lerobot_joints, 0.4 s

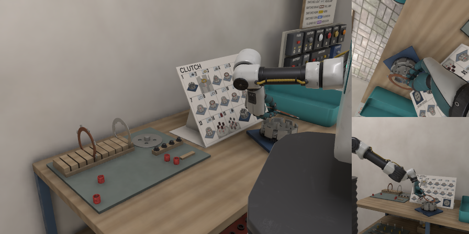R joints -8 59 91 33 -96 -63, 246 -661 135, -40 -82 -40, 18 36 -92, 0, tips 14 41 124, 23 54 125, 6 53 125, -10 43 55, -22 42 51. Torso joints 438. Base. Camera 84 389 512, 42 -83 -37, -89 -45 -1
{"j1.pos": -7.9, "j2.pos": 59.1, "j3.pos": 91.3, "j4.pos": 32.6, "j5.pos": -96.4, "j6.pos": -62.6, "grip.pos": 0, "thumb_x.pos": 14.2, "thumb_y.pos": 41.3, "thumb_z.pos": 124.2, "index_x.pos": 22.7, "index_y.pos": 53.9, "index_z.pos": 125.0, "middle_x.pos": 5.5, "middle_y.pos": 53.4, "middle_z.pos": 125.3, "ring_x.pos": -10.0, "ring_y.pos": 42.9, "ring_z.pos": 55.5, "little_x.pos": -22.0, "little_y.pos": 41.8, "little_z.pos": 50.7, "t1.pos": 438.5, "forward.pos": 0.0, "left.pos": 0.0, "turn_left.pos": 0.0}

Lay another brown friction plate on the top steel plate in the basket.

{"j1.pos": -7.4, "j2.pos": 58.1, "j3.pos": 90.6, "j4.pos": 31.5, "j5.pos": -96.1, "j6.pos": -63.3, "grip.pos": 1, "thumb_x.pos": 15.2, "thumb_y.pos": 64.3, "thumb_z.pos": 114.2, "index_x.pos": 20.8, "index_y.pos": 42.9, "index_z.pos": 120.3, "middle_x.pos": 5.5, "middle_y.pos": 41.8, "middle_z.pos": 118.4, "ring_x.pos": -10.1, "ring_y.pos": 43.1, "ring_z.pos": 55.2, "little_x.pos": -21.6, "little_y.pos": 41.8, "little_z.pos": 50.8, "t1.pos": 438.5, "forward.pos": 0.0, "left.pos": 0.1, "turn_left.pos": 0.0}
